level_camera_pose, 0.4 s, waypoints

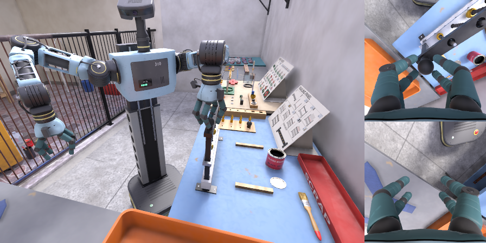R -469 396 531, 0 100 0, 93 0 37, 59, tips 19 -38 131, 19 37 131, -19 37 131, -19 -37 131. L 85 288 540, 0 100 0, 79 0 61, 28, tips 19 22 131, 19 -22 131, -19 -22 131, -19 22 131. Base. Camera 618, -1 47 88, 100 3 0
R383599383500600500593500537059t500500500i500500500m500500500r500500500 L521572385500600500579500561028t500500500i500500500m500500500r500500500 B500500500

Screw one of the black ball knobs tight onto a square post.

L521572385500600500579500561016t500493500i500507500m500507500r500495500
